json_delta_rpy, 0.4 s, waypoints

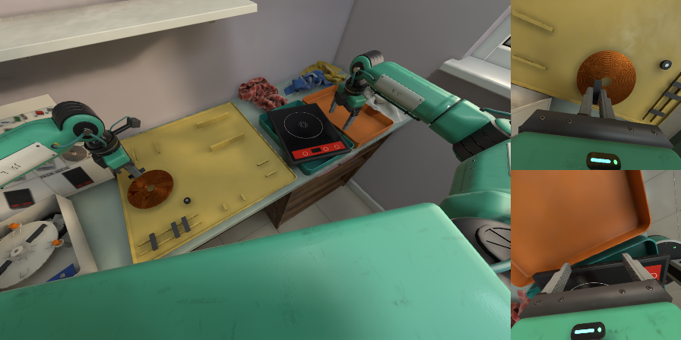R 619 -469 885, 0 0 -100, -100 -7 0, 100. L 497 311 894, 1 -1 -100, -85 -52 0, 13. Base. Camera 124 -14 1360, 54 -11 -83, -20 -98 0

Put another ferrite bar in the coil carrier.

{"right": {"position": {"x": -0.1, "y": 0.3, "z": 0.3}}, "left": {"position": {"x": -56.8, "y": 110.5, "z": 4.4}, "rotation": {"roll": -0.1, "pitch": 0.4, "yaw": -10.4}, "grip": 0.00}, "base": {"forward": 0.0, "left": 0.1, "turn_left": 0.0}}
